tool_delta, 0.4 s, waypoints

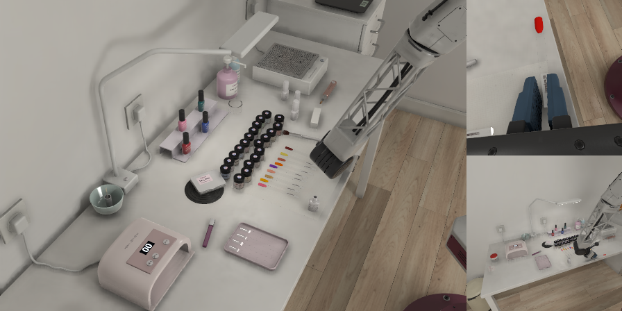R 379 1083 1213, 43 61 66, 84 0 -54, 11. Camera 1107, 1 66 75, 100 -2 0

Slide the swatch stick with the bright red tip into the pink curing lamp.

R532501476500500500489
